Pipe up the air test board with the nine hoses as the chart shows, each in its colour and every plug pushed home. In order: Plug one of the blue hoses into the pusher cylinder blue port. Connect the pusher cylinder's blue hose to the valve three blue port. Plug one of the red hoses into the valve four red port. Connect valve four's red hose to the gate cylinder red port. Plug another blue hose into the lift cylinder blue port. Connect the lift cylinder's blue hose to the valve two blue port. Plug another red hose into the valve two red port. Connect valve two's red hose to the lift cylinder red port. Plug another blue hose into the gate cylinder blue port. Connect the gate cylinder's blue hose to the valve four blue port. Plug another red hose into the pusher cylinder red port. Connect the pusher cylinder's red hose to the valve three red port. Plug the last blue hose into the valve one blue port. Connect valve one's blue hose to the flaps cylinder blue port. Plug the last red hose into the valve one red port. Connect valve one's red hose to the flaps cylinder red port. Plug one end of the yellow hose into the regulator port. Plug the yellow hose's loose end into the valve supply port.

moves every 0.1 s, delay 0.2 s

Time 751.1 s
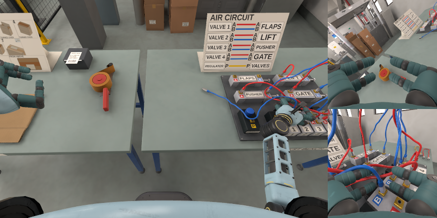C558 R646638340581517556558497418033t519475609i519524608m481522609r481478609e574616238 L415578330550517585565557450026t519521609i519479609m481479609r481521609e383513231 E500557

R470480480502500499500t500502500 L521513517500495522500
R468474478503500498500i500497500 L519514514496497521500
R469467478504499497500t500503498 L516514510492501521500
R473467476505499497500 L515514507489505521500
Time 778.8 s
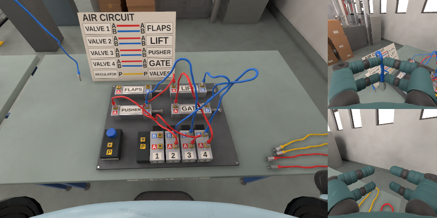C558 R656603287588500547547499412027t518479609i519521609m481521609r481479609e570602195 L396534355568521570572500430001t519508609i519490609m481489607r481510607e373547245 E500557

hold
hold
hold
hold
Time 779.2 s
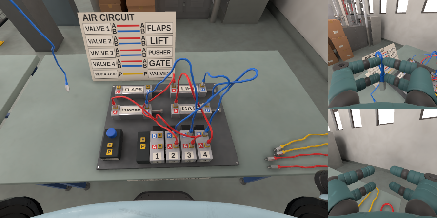C558 R656603287588500547547499412027t518479609i519521609m481521609r481479609e570602195 L396534355568521570572500430001t519508609i519490609m481489607r481510607e373547245 E500557

hold
hold
hold
hold
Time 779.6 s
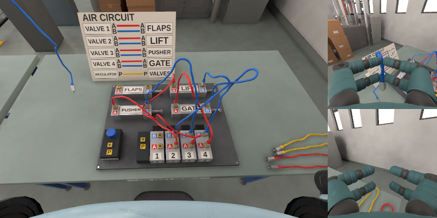C558 R656603287588500547547499412027t518479609i519521609m481521609r481479609e570602195 L396534355568521570572500430001t519508609i519490609m481489607r481510607e373547245 E500557

hold
hold
hold
hold
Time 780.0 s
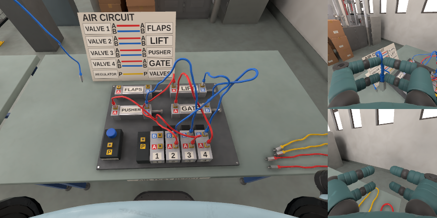C558 R656603287588500547547499412027t518479609i519521609m481521609r481479609e570602195 L396534355568521570572500430001t519508609i519490609m481489607r481510607e373547245 E500557

hold
hold
hold
hold
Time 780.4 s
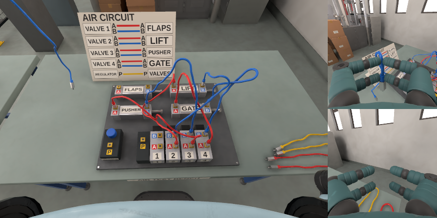C558 R656603287588500547547499412027t518479609i519521609m481521609r481479609e570602195 L396534355568521570572500430001t519508609i519490609m481489607r481510607e373547245 E500557

hold
hold
hold
hold
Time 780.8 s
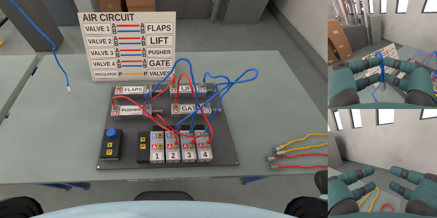C558 R656603287588500547547499412027t518479609i519521609m481521609r481479609e570602195 L396534355568521570572500430001t519508609i519490609m481489607r481510607e373547245 E500557

hold
hold
hold
hold
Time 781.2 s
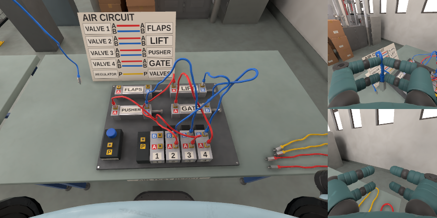C558 R656603287588500547547499412027t518479609i519521609m481521609r481479609e570602195 L396534355568521570572500430001t519508609i519490609m481489607r481510607e373547245 E500557

hold
hold
hold
hold
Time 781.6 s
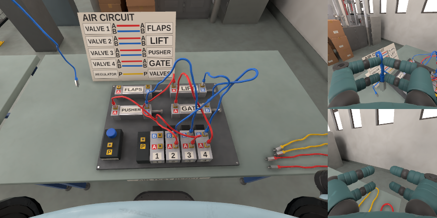C558 R656603287588500547547499412027t518479609i519521609m481521609r481479609e570602195 L396534355568521570572500430001t519508609i519490609m481489607r481510607e373547245 E500557

hold
hold
hold
hold
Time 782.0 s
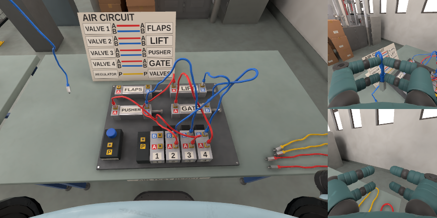C558 R656603287588500547547499412027t518479609i519521609m481521609r481479609e570602195 L396534355568521570572500430001t519508609i519490609m481489607r481510607e373547245 E500557

hold
hold
hold
hold
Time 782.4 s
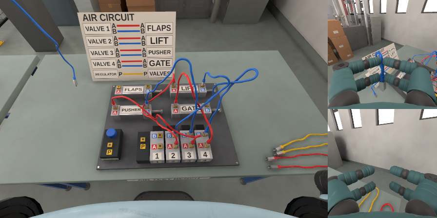C558 R656603287588500547547499412027t518479609i519521609m481521609r481479609e570602195 L396534355568521570572500430001t519508609i519490609m481489607r481510607e373547245 E500557

hold
hold
hold
hold
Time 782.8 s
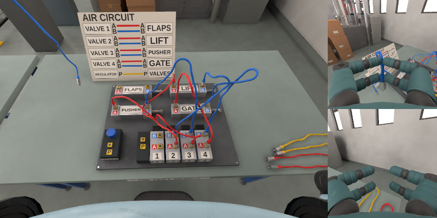C558 R656603287588500547547499412027t518479609i519521609m481521609r481479609e570602195 L396534355568521570572500430001t519508609i519490609m481489607r481510607e373547245 E500557

hold
hold
hold
hold
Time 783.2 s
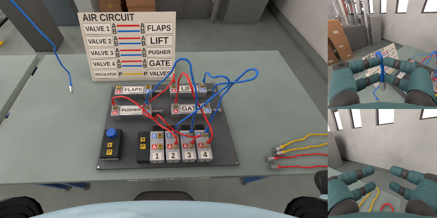C558 R656603287588500547547499412027t518479609i519521609m481521609r481479609e570602195 L396534355568521570572500430001t519508609i519490609m481489607r481510607e373547245 E500557

hold
hold
hold
hold
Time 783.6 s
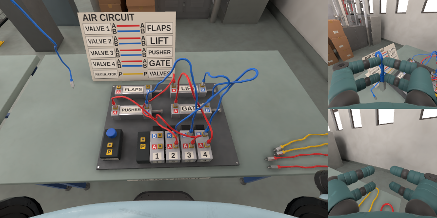C558 R656603287588500547547499412027t518479609i519521609m481521609r481479609e570602195 L396534355568521570572500430001t519508609i519490609m481489607r481510607e373547245 E500557

hold
hold
hold
hold
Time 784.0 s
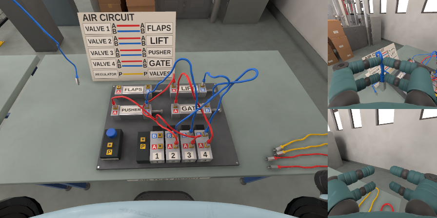C558 R656603287588500547547499412027t518479609i519521609m481521609r481479609e570602195 L396534355568521570572500430001t519508609i519490609m481489607r481510607e373547245 E500557

hold
hold
hold
hold
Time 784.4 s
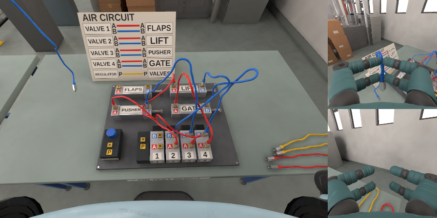C558 R656603287588500547547499412027t518479609i519521609m481521609r481479609e570602195 L396534355568521570572500430001t519508609i519490609m481489607r481510607e373547245 E500557

hold
hold
hold
hold
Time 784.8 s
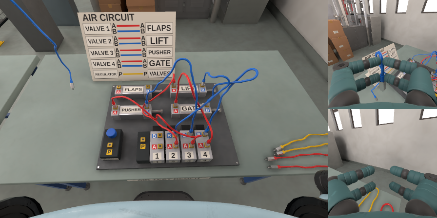C558 R656603287588500547547499412027t518479609i519521609m481521609r481479609e570602195 L396534355568521570572500430001t519508609i519490609m481489607r481510607e373547245 E500557

hold
hold
hold
hold
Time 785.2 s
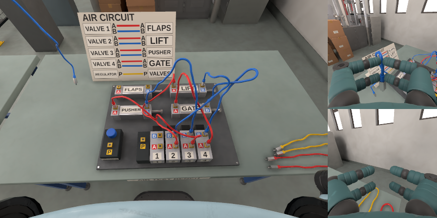C558 R656603287588500547547499412027t518479609i519521609m481521609r481479609e570602195 L396534355568521570572500430001t519508609i519490609m481489607r481510607e373547245 E500557

hold
hold
hold
hold
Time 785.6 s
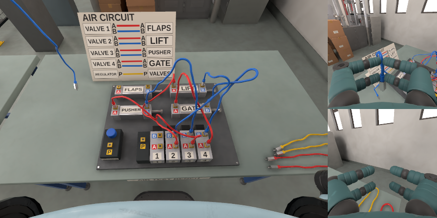C558 R656603287588500547547499412027t518479609i519521609m481521609r481479609e570602195 L396534355568521570572500430001t519508609i519490609m481489607r481510607e373547245 E500557

hold
hold
hold
hold
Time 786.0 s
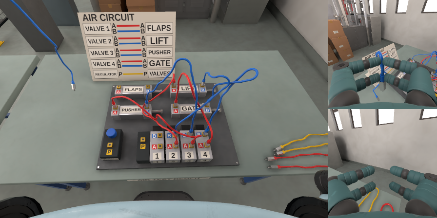C558 R656603287588500547547499412027t518479609i519521609m481521609r481479609e570602195 L396534355568521570572500430001t519508609i519490609m481489607r481510607e373547245 E500557

hold
hold
hold
hold
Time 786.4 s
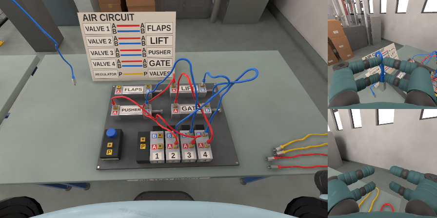C558 R656603287588500547547499412027t518479609i519521609m481521609r481479609e570602195 L396534355568521570572500430001t519508609i519490609m481489607r481510607e373547245 E500557

hold
hold
hold
hold
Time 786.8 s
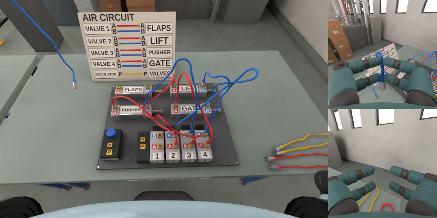C558 R656603287588500547547499412027t518479609i519521609m481521609r481479609e570602195 L396534355568521570572500430001t519508609i519490609m481489607r481510607e373547245 E500557

hold
hold
L506511500497492505500
L511524501494483511500
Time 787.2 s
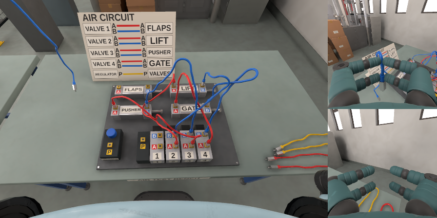C558 R656603287588500547547499412027t518479609i519521609m481521609r481479609e570602195 L396534355568521570572500430001t519508609i519490609m481489607r481510607e373547245 E500557

L517535499495475515500
L519538496497472516500
L519534493501474513500
L518529492504478511500
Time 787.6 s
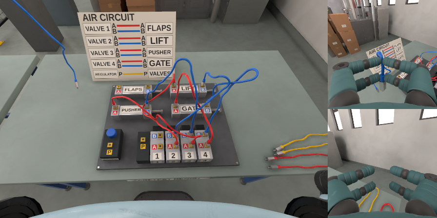C558 R656603287588500547547499412027t518479609i519521609m481521609r481479609e570602195 L398542356553531579582504443001t519508608i519490609m481489608r481510607e373545239 E500557

L518526492505481509500
L521527491506484507500
L523527489508486506500
L525526487510488504500
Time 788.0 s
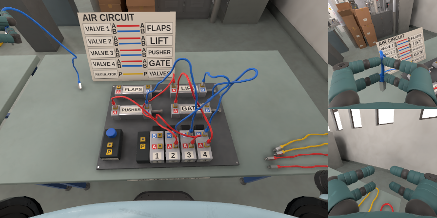C558 R656603287588500547547500412027t518479609i519521609m481521609r481479609e570602195 L403553354523535591593518469001t519508609i519490609m481489608r481510607e373540230 E500557

L529524484513495501500
L533522481515504497500
Re500500500 L534520477514513494500e502524482
Re500500500 L533518474512520493500e506536474
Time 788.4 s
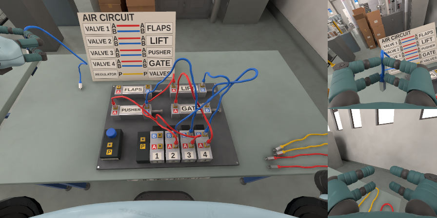C558 R656603287588500547547500412027t518479609i519521609m481521609r481479609e570602195 L411563350509526596595525485001t519508609i519491609m481489608r481510607e373543228 E500557

L532517472510525494500e511552469
L534516470509530494500e517562470
L537515468509533494500e518555476
L538514466508535494500e514537486
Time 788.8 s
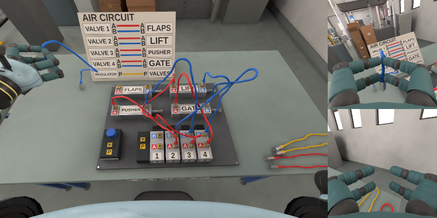C558 R656603287588500547547500412027t518479609i519521609m481521609r481479609e570602195 L422569342528510595593522470001t519508609i519491609m481489608r481510607e375553220 E500557

L536511465508534495500e507518495
L534509465508533496500e500504504
L533511466507530497500e494493510
L533513467506527497500e490486516
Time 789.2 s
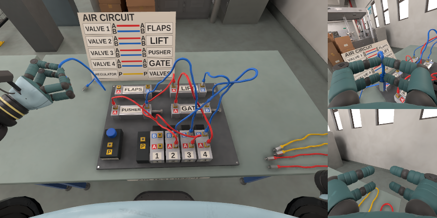C558 R656603287588500547547500412027t518479609i519521609m481521609r481479609e570603195 L436574330563499578577520439001t519507608i519491609m481489608r481510607e380568214 E500557

L533516468505522498500e490484520
L533519470505519498500e489485521
L533521471503514498500e491486523
L533524473502511497500e489483528
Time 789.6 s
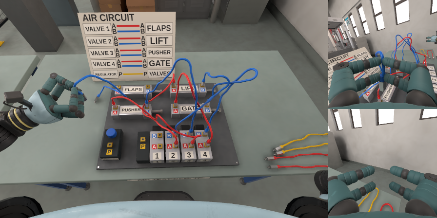C558 R656603287588500547547499412027t518479609i519521609m481521609r481479609e569603195 L448579317584491554554523419001t519507608i519491609m481489608r481510607e378566218 E500557

L534526475500507497500e488477539
L535527477498504496500e489476550
L536528480496500496500
L537530482494498497500
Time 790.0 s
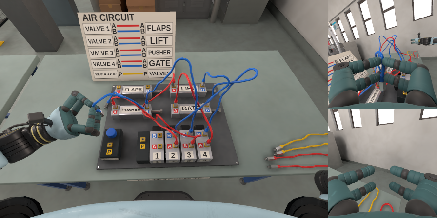C558 R656603287588500547547500412027t518479609i519521609m481521609r481479609e569603195 L460586307590487541543523413000t519507608i519491609m481489608r481510607e374560227 E500557

L538531486491494499500e505502561
L538532490489491500500e510515556
L537532495486490503500e512522545
L535531499485490506500e513527533
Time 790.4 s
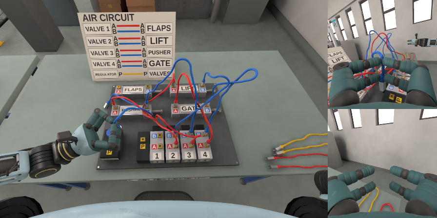C558 R656603287588500547547500412027t518479609i519521609m481521609r481479609e569603195 L472596301589485543545516412000t519507608i519491609m481489608r481510607e373555248 E500557

L534528504485492508500e514529524
L534524509488494507500
L534519516492496505500
L534514521
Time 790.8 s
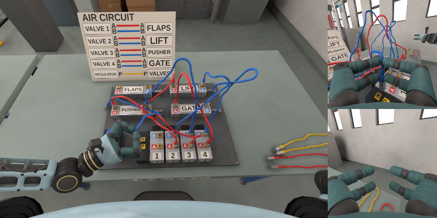C558 R656603287588501547547500412027t518479609i519521609m481521609r481479609e569602195 L485607300583497555555504417000t519507608i519491609m481489608r481510607e378564262 E500557

L531509523498499502500
L527504522
L518501516
L509500509
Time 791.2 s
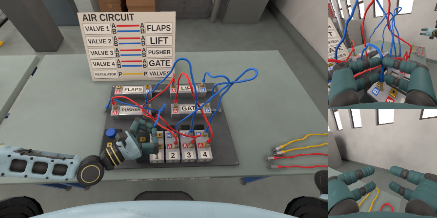C558 R656603287588501547547500412027t518479609i519521609m481521609r481479609e569602195 L497614306582504557557500418000t519507608i519491609m481489608r481510607e386573273 E500557

hold
hold
hold
hold
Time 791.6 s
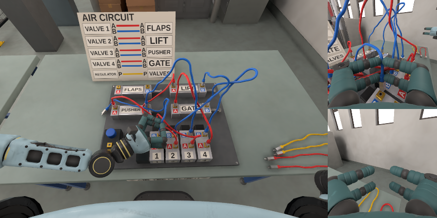C558 R656603287588501547547499412027t518479609i519521609m481521609r481479609e569603195 L502614310582505558558500418000t519507608i519491609m481489608r481510607e390575277 E500557

hold
L498500500
hold
L498500500
